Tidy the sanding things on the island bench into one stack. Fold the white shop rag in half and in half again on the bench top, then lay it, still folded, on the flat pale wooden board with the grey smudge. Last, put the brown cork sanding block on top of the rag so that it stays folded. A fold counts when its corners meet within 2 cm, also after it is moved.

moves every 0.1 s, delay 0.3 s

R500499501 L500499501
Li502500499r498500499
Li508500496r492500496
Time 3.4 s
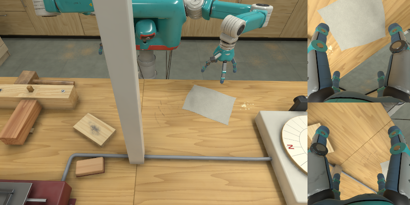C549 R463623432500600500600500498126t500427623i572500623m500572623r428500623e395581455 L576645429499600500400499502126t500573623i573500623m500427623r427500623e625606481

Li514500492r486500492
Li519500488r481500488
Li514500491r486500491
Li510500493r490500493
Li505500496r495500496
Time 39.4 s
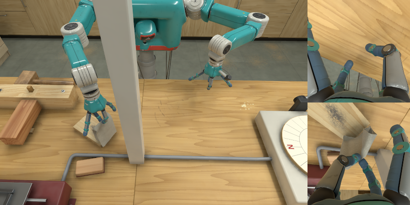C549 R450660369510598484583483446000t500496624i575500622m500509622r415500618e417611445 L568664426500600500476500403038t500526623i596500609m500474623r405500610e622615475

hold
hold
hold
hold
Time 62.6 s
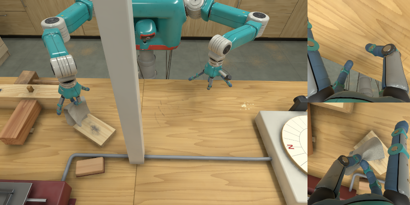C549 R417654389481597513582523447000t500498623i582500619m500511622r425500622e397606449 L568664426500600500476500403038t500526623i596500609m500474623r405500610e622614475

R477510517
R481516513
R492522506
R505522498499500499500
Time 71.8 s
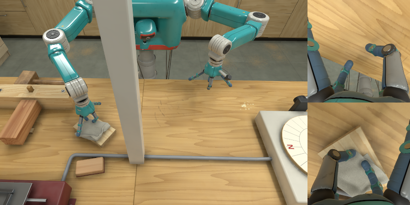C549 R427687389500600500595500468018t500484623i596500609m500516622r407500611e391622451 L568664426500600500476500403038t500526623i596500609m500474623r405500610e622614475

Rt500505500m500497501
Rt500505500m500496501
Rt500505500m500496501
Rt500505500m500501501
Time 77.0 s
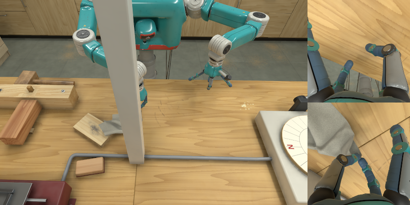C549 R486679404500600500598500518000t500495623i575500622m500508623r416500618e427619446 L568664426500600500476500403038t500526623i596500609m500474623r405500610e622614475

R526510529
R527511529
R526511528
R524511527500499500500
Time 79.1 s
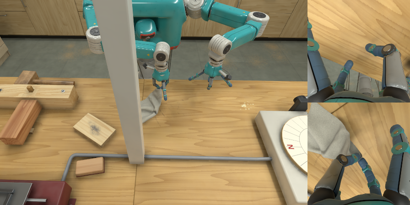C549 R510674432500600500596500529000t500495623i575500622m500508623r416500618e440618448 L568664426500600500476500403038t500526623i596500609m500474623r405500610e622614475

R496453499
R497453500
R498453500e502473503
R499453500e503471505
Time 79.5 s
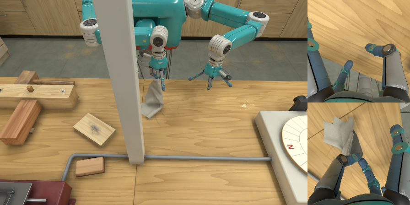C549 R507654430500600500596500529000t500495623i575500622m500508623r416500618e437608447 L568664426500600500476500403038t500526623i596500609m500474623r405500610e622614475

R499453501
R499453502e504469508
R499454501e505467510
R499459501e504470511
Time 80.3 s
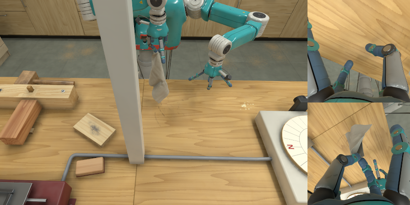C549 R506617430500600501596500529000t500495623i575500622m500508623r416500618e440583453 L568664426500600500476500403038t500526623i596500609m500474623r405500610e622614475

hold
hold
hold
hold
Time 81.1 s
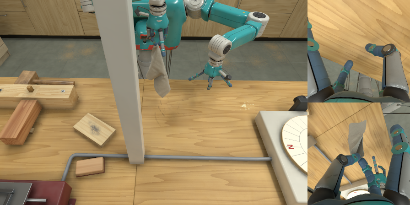C549 R506610430500600501596500529000t500495623i575500622m500508623r416500618e441577455 L568664426500600500476500403038t500526623i596500609m500474623r405500610e622614475

hold
hold
hold
hold
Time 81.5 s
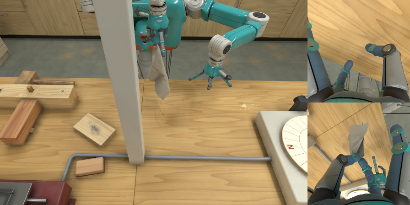C549 R506610430500600501596500529000t500495623i575500622m500508623r416500618e441577455 L568664426500600500476500403038t500526623i596500609m500474623r405500610e622614475

hold
hold
hold
hold
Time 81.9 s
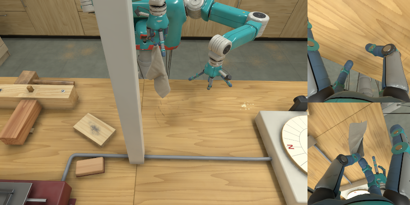C549 R506610430500600501596500529000t500495623i575500622m500508623r416500618e441577455 L568664426500600500476500403038t500526623i596500609m500474623r405500610e622614475

hold
hold
hold
hold
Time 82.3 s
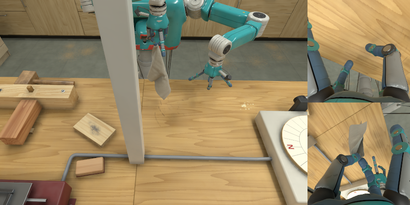C549 R506610430500600501596500529000t500495623i575500622m500508623r416500618e441577455 L568664426500600500476500403038t500526623i596500609m500474623r405500610e622614475

hold
hold
hold
hold
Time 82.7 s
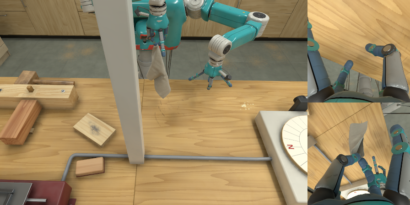C549 R506610430500600501596500529000t500495623i575500622m500508623r416500618e441577455 L568664426500600500476500403038t500526623i596500609m500474623r405500610e622614475

hold
hold
hold
hold
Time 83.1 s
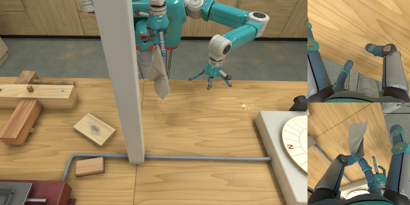C549 R506610430500600501596500529000t500495623i575500622m500508623r416500618e441577455 L568664426500600500476500403038t500526623i596500609m500474623r405500610e622614475

hold
hold
hold
hold
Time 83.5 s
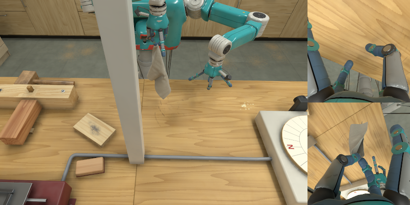C549 R506610430500600501596500529000t500495623i575500622m500508623r416500618e441577455 L568664426500600500476500403038t500526623i596500609m500474623r405500610e622614475

hold
hold
hold
hold
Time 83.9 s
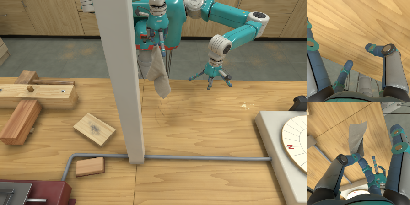C549 R506610430500600501596500529000t500495623i575500622m500508623r416500618e441577455 L568664426500600500476500403038t500526623i596500609m500474623r405500610e622614475

R499498502500509500500 L497496501500499507500t500502500m500497500
R499497502500517500500 L494494501501497515500t500503500
R498496503499519500500 L492492501501496519500
R498495504499519500500 L490490502501496519500
R497495504500520499500 L488488502501496519500
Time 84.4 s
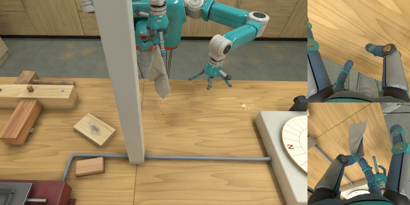C549 R506610430500600501597500524000t500495623i575500622m500508623r416500618e441577455 L568663426496600500476499403039t500526623i596500609m500474623r405500610e622614476

R497495505500520499500 L486488502502496519500
R498495505500519500500 L485489502502497519500
R498495504500519500500e497494502 L484490502501497519500
R497495504500519500500e496493502 L484491502501496519500
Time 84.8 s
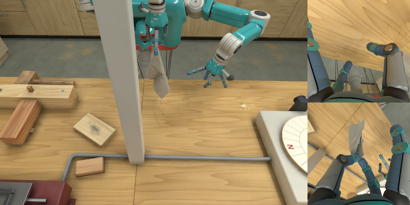C549 R505609431500600500600500495000t500495623i575500622m500508623r416500618e439576456 L563660426469595501483496402044t500529623i596500609m500472623r405500610e626615481

R497495505500520500500e495494502 L483492502502496518500
R497495505500520500500e496495502 L483494502501496518500
R497495505500519500500e496495502 L482496502501497519500
R497495505500519500500 L482497503502497519500
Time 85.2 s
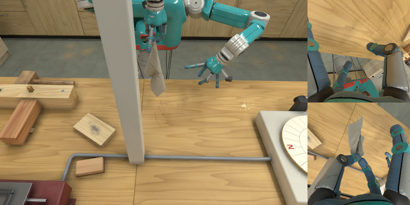C549 R504608433500600500594500467000t500495623i575500622m500508623r416500618e438574456 L555655427444583502489495401044t500529623i596500609m500471623r405500610e628618485

R497495504500519500500 L482497502501496519500
R497495504500520500500 L482499502501496519500
R498495504500520500500 L483500502502496519500
R498496504500519500500 L486500502502496519500
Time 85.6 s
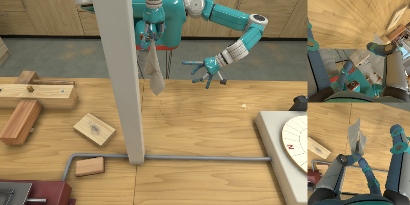C549 R503606435500600500581500441000t500495623i575500622m500507623r416500618e436571457 L548653427423564500496495400044t500529623i596500609m500471623r405500610e629624488

R498497503500519500500 L488500502501497518500
R499497503500519500500 L491501502501497515500
R499497502500518500500 L493500502501498511500
R499498501499512500500 L496499501500499506500
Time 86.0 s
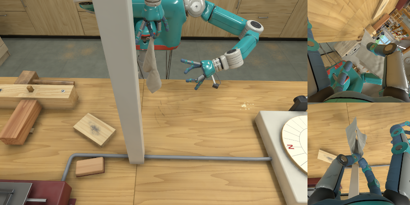C549 R502605436500600500561500421000t500495623i575500622m500507623r416500618e435570458 L540653428409540497503498400044t500529623i596500609m500471623r405500610e628634491

hold
R500499501500500500500 L500499501
hold
hold
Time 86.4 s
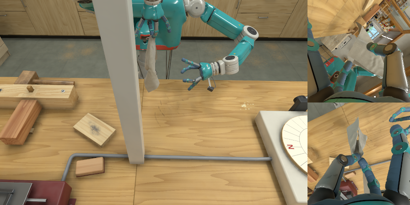C549 R501604436500600500540500408000t500495623i575500622m500507623r416500618e434569458 L537653428403525494506500400044t500529623i596500609m500471623r405500610e626642493

hold
hold
L499499501
hold
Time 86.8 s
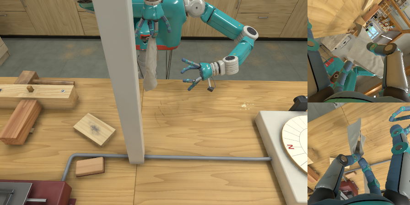C549 R501604436500600500540500408000t500495623i575500622m500507623r416500618e434569458 L537653428403524494506500400044t500529623i596500609m500471623r405500610e626642494

hold
hold
hold
R500498501
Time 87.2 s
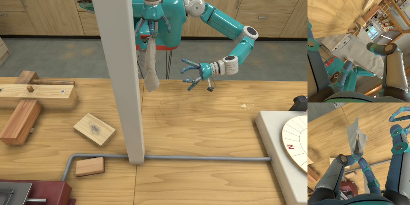C549 R501604436500600500540500408000t500495623i575500622m500507623r416500618e434569458 L537653428403525494506500400044t500529623i596500609m500471623r405500610e626642494

hold
hold
hold
hold
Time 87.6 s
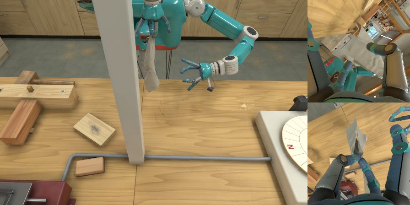C549 R501604436500600500540500408000t500495623i575500622m500507623r416500618e434569458 L537653428403525494506500400044t500529623i596500609m500471623r405500610e626642493

hold
hold
R500499500500508500500e500496502 L500498502500499500500
R499499498500517500500 L500498503500498500500
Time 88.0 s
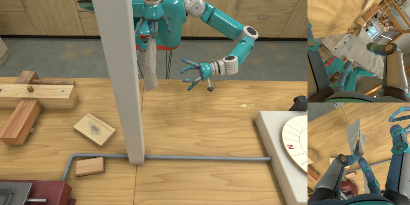C549 R501604436500600500540500408000t500495623i575500622m500507623r416500618e434569458 L537653428403525494506500400044t500529623i596500609m500471623r405500610e626642493

R499498497500520500500 L499498503500498500500
R499499497500520500500 L499498503500498501500
R499499496500520500500 L499498503500498501500
R498499496500520500500 L499498503500498500500
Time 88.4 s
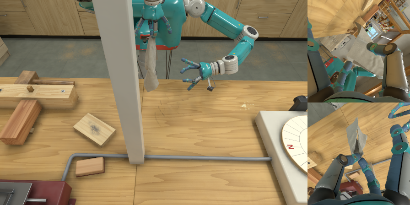C549 R501604436500600500529500404000t500495623i575500622m500507623r416500618e434567459 L537653429403525493507500400044t500529623i596500609m500471623r405500610e627642494

R498499496500520500500 L498497503499498500500
R498499495500520500500 L498498503499498501500
R499499495499520500500 L499498503500498501500
R499499495499520500500e501495503 L499498504500498501500
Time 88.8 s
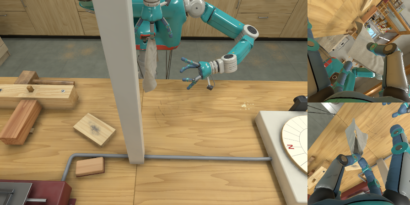C549 R501604434500600500503500400000t500495623i575500622m500507623r416500618e434567459 L537653429403524491510500400044t500529623i596500609m500471623r405500610e627642496

R498499495500519500500 L499497504500498500500
R498498496500519500500 L498497504500497500500
R498499496500520500500 L498498503
R498499495500520500500 L499498503500498501500
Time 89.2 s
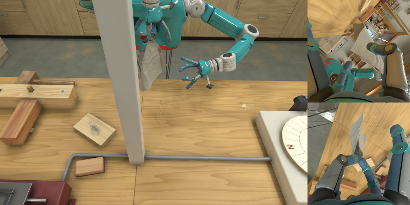C549 R500605431500600499470499405000t500495623i575500622m500507623r416500618e435566460 L536652430403523487513500401044t500529623i596500609m500471623r405500610e628642498

R498499495500520500500 L499498503500498501500
R499499496500519500500 L499498503500498501500
R499499497500519500500 L499498503500498500500
R499499498500520500500 L499498503500498500500
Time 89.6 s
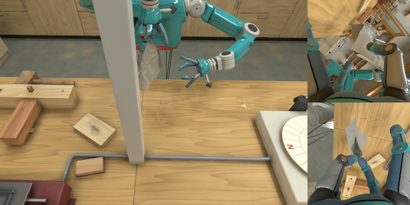C549 R499605429500600500443500418000t500495623i575500622m500507623r416500618e435565460 L535652431404522484517500401044t500529623i596500609m500471623r405500610e629641499

R499499498500520500500e502496503 L499498502499498501500
R500499499500518500500 L500498502499498501500
R500498500500511500500
R500498501499504500500
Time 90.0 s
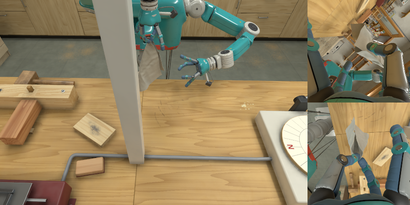C549 R499605427500600500424500435000t500495623i575500622m500507623r416500618e435565461 L535651432404522481519500402044t500529623i596500609m500471623r405500610e630640501

hold
R500499501500500500500
hold
hold
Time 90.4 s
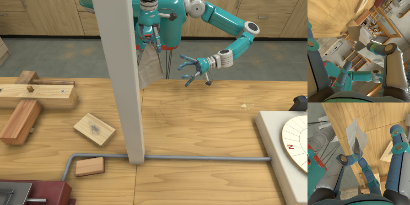C549 R499605427500600500412500452000t500495623i575500622m500507623r416500618e436564461 L535651433404521479521500402044t500529623i596500609m500471623r405500610e630640502

hold
hold
hold
hold
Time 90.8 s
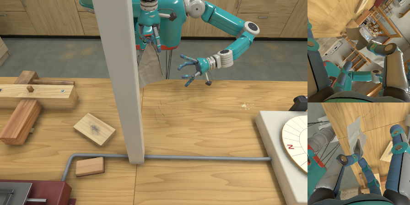C549 R499605427500600500412500452000t500495623i575500622m500507623r416500618e436564461 L535651433404521479521500402044t500529623i596500609m500471623r405500610e630640502

hold
hold
hold
hold
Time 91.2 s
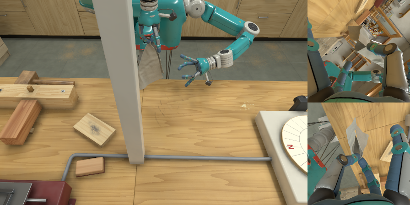C549 R499605427500600500412500452000t500495623i575500622m500507623r416500618e436564461 L535651433404521479521500402044t500529623i596500609m500471623r405500610e630640502

hold
hold
hold
hold
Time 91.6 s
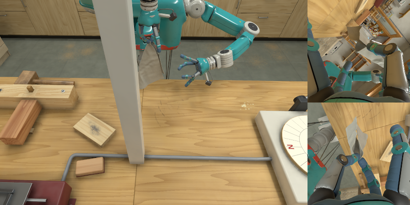C549 R499605427500600500412500452000t500495623i575500622m500507623r416500618e436564461 L535651433404521479521500402044t500529623i596500609m500471623r405500610e630640502

hold
hold
hold
hold
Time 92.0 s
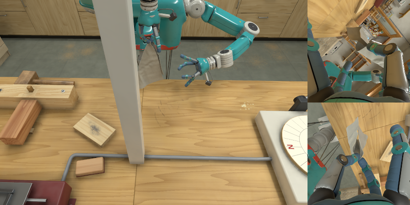C549 R499605427500600500412500452000t500495623i575500622m500507623r416500618e436564461 L535651433404521479521500402044t500529623i596500609m500471623r405500610e630640502

hold
hold
L491500499496499501500t500496500m500504500
L481501497492499503500t500495500m500505500
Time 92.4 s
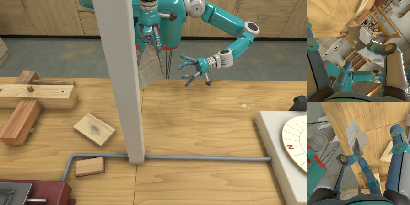C549 R499605427500600500412500452000t500495623i575500622m500507623r416500618e436564461 L535651433404521479521500402044t500529623i596500609m500471623r405500610e630640502

L475502495490499504500t500495500m500505500
L473502494489499504500t500499500m500502500
L471502494489498504500t500495498i499500501m500508497r499500499
L471502494490498503500t500498500i500500499m500502500r498500498
L473501494494499502500t500496499i499500501m500506498r499500499
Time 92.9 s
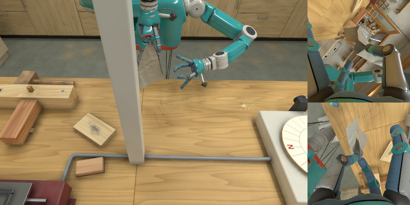C549 R499605427500600500412500452000t500495623i575500622m500507623r416500618e436564461 L528652431404515476523491403035t500524623i596500609m500475623r405500610e627646499

L476501494t500492497i495500504m500512495r501500501
L482500495t500501501i501500499m500498501r497500497
L487500497r497500497
L493499499
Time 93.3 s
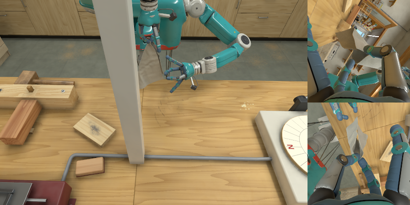C549 R499605427500600500412500452000t500495623i575500622m500507623r416500618e436564461 L516653428404507473525480405028t500521622i595500609m500480622r406500611e620654493

Lm500497501r497500497
Lr498500498
hold
hold
